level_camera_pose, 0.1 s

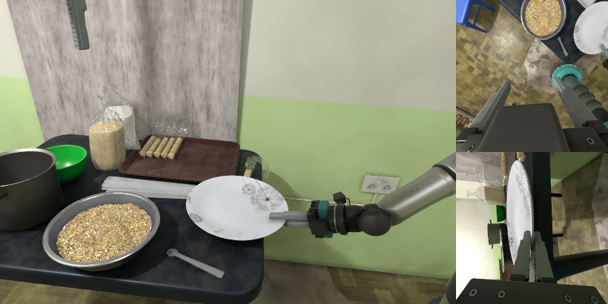R 147 488 571, -85 37 39, 33 93 -17, 6. L -188 41 290, 0 100 0, 77 0 64, 80. Camera 510, 2 47 88, 100 -5 0
R537622393415537539533593483006 L453510323500600500577500564080

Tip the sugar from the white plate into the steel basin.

R537621393415535539531594484000
